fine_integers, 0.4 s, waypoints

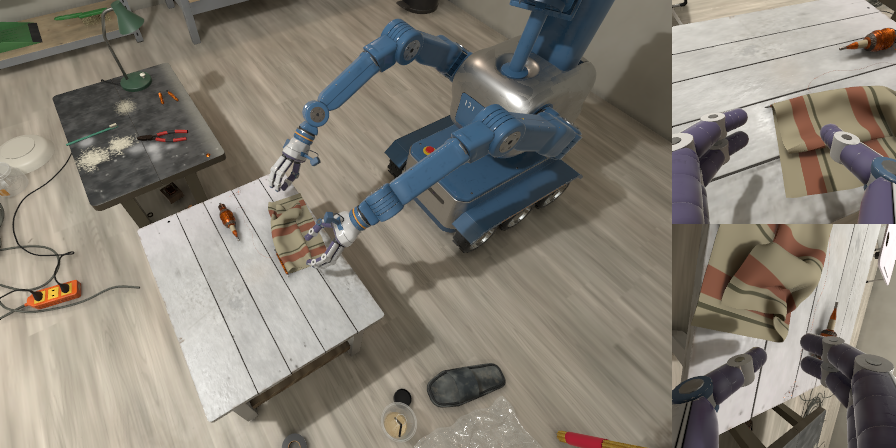R 816 -120 399, 69 25 -68, 63 26 74, 30, tips 0 -24 145, 12 23 147, -12 23 147. L 848 132 415, 74 -24 -63, -35 -94 -6, 66, tips 0 42 145, 12 -41 146, -12 -41 147. Camera 1062 588 1266, -30 -48 -83, -85 52 1
81581,-11994,39933,14151,20780,8965,2995,0,-2426,14515,1152,2277,14673,-1151,2282,14675,84765,13247,41521,26960,-5216,13003,6558,0,4205,14535,1152,-4061,14641,-1151,-4065,14672

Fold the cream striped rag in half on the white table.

78677,-11642,40390,14275,21649,8552,3017,0,-2436,14513,1152,2255,14686,-1151,2262,14690,81466,14040,42340,25650,-16703,12422,6578,0,4213,14497,1151,-4075,14633,-1151,-4058,14643
